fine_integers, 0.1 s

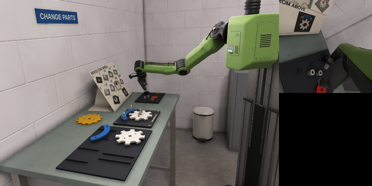R 404 -596 78, -35 4 -94, -4 -100 -3, 16, tips 15 25 124, 15 69 125, 7 44 74, -10 40 66. Base. Camera 805 878 512, -23 -93 -29, -97 25 -5
40383,-59585,7811,-30567,574,5527,1640,1496,2490,12447,1487,6889,12513,652,4370,7424,-1010,3989,6620,0,0,0

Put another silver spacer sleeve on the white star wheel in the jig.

38557,-61360,7015,-30603,2575,5335,1606,1481,2501,12446,1471,6849,12505,649,4401,7401,-1008,3991,6589,0,0,0
